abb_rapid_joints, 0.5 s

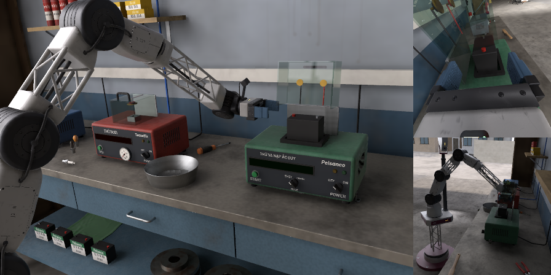R joints -35 26 11 90 -95 80 -53, 913 390 1125, 71 -70 -4, -70 -71 0, 92. Camera 400 -825 1466, 20 93 -32, 97 -24 -7
MoveAbsJ [-34.5,26.5,10.5,89.8,-94.7,80.2,-53.1], vmax, fine, tool0;
g_MoveTo 91.9;

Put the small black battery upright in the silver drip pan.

MoveAbsJ [-32.6,28.1,11.8,89.6,-96.8,79.3,-50.0], vmax, fine, tool0;
